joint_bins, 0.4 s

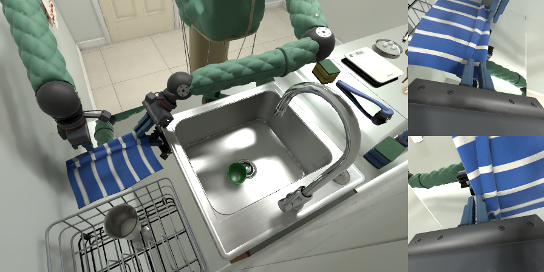R joints 21 105 -38 103 97 -72 95, 540 -797 200, 0 -6 -100, 100 0 0, 4. L joints 82 -19 -96 80 -120 35 29, 549 -636 202, 10 -80 -59, -99 -12 0, 11. Torso joints 633. Camera 1008 -646 806, -48 28 -83, 44 90 4

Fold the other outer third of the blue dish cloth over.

127 127 126 129 127 131 129 16 125 129 128 129 123 127 131 15 128
